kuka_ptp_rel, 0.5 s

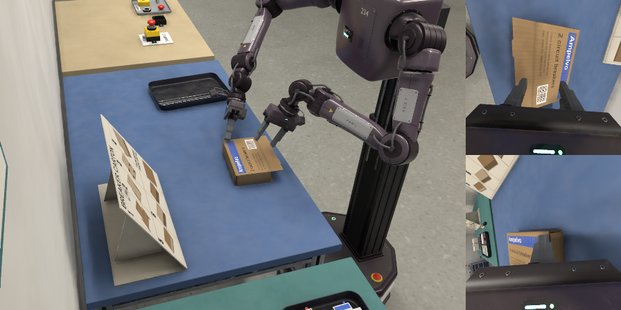R joints 54 55 -94 98 -12 -2 -50, 509 -103 59, 42 63 -65, -7 -70 -71, 0. L joints 15 25 -64 116 18 -84 -47, 414 7 100, 50 -5 -87, 86 -10 50, 58. Torso joints 854. Base. Camera 999 1229 1029, -29 -75 -59, -94 33 4

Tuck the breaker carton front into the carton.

R: PTP_REL {A1 0.01, A2 -0.03, A3 0.00, A4 -0.06, A5 -0.02, A6 0.03, A7 0.01}
L: PTP_REL {A1 -1.03, A2 -0.17, A3 -0.76, A4 -4.51, A5 -0.14, A6 4.74, A7 0.88}
L: GRIP(57.6)
